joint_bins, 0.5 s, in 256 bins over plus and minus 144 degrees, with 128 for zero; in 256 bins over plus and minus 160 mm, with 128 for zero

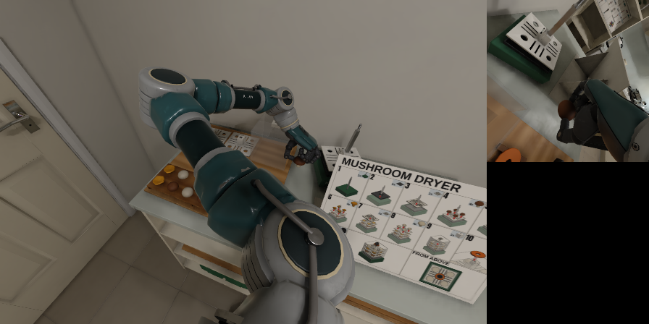R joints 101 28 101 101 -138 -62 61, 76 -576 150, -2 25 -97, -100 -8 0, 22, tips 17 21 107, 17 72 108, 6 44 66, -10 42 58, -22 41 53. Torso joints 739. Base. Head -68 45. Camera 83 -81 613, 26 -65 -71, -93 -37 0

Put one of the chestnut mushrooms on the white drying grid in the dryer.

125 147 127 112 128 121 132 19 128 128 128 128 128 128 128 128 128 128 128 128 128 128 128 128 128 128 128 128 128
